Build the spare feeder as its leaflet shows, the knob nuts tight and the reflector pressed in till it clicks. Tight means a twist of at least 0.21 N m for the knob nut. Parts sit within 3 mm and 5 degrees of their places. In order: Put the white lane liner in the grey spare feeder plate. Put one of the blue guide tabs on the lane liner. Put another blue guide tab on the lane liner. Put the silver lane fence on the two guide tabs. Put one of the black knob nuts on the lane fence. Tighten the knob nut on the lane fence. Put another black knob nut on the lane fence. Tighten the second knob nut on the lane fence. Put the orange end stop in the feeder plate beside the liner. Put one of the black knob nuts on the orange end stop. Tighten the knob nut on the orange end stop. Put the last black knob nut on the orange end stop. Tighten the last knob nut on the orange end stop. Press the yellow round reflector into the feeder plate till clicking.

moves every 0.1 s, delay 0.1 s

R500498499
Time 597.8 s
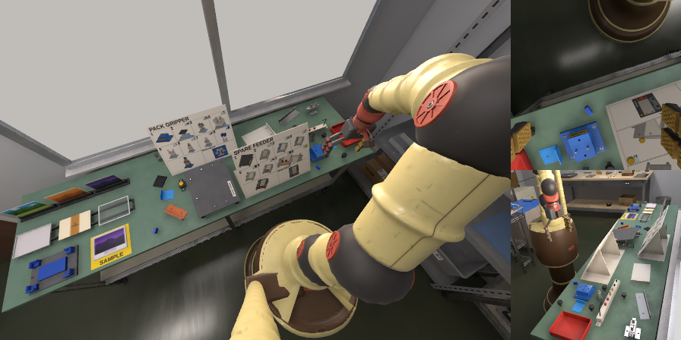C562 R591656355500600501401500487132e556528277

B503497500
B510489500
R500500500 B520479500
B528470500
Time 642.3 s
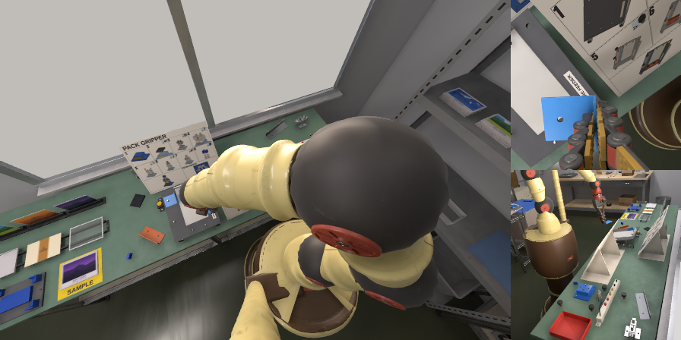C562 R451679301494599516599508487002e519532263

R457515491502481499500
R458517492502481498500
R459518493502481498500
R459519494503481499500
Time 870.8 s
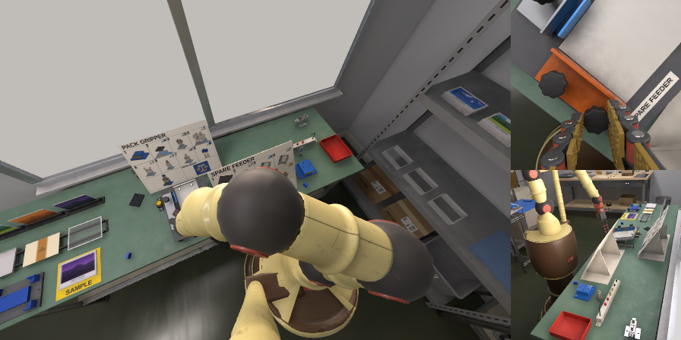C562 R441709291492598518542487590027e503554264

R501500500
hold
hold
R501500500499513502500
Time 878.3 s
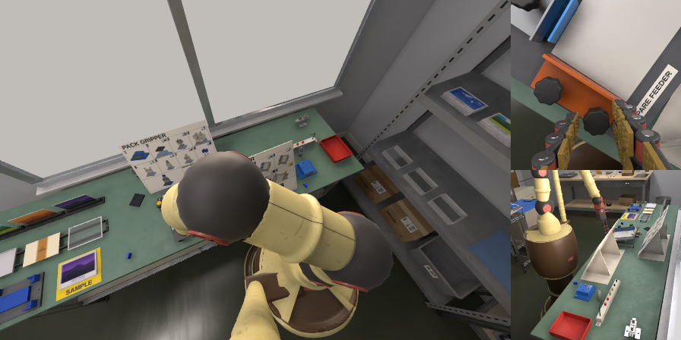C562 R441710292492598519545487588039e492549266

R502498499500499500500
R501498499500500500500
R500499499500500500479
hold
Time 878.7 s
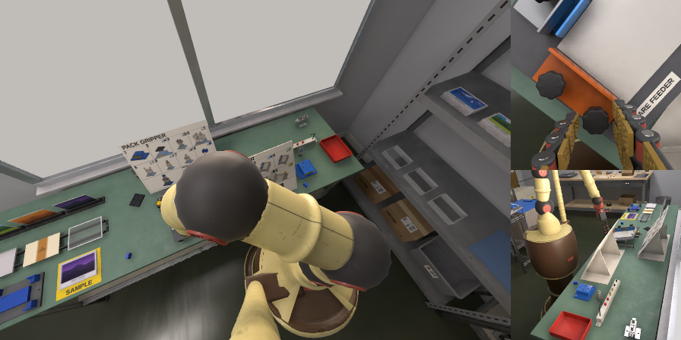C562 R441710292492598518542486590039e491549267

R501498500
hold
hold
hold
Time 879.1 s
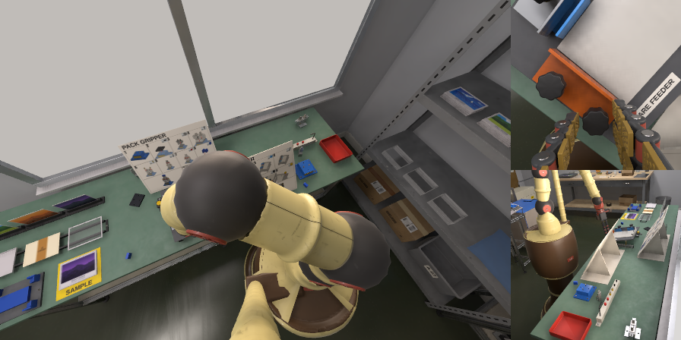C562 R441710292492598518542487590034e491549267

hold
hold
hold
hold
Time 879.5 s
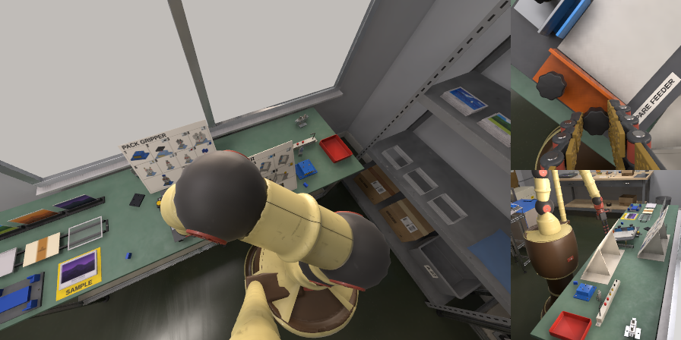C562 R441710292492598518542487590027e491549267

R501498500500507501500
R501498500499520504500
R501498500497534507500
R501498501496546509500
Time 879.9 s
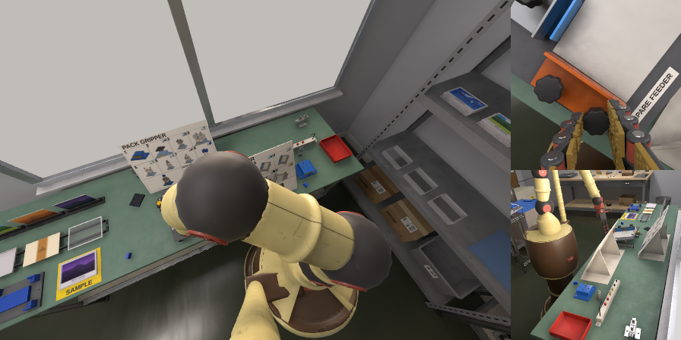C562 R441710292492598518559490580027e493549267

R501498500496552510500
R501498500496553510500
R501498500496553510500
R501498500496554510500
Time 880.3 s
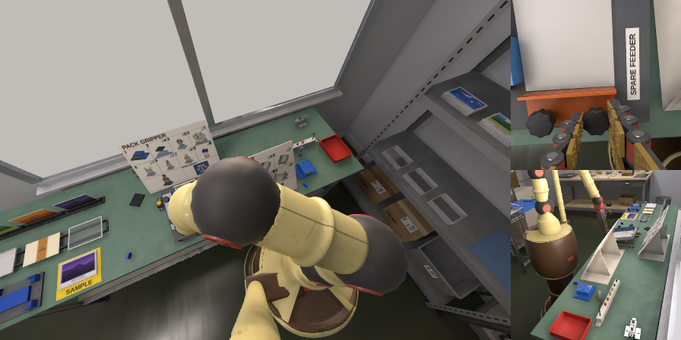C562 R441710292492598518598505520027e497552266

R502498500496554510500
R502498500496553510500
R502498500495553510500
R502498499495554510500
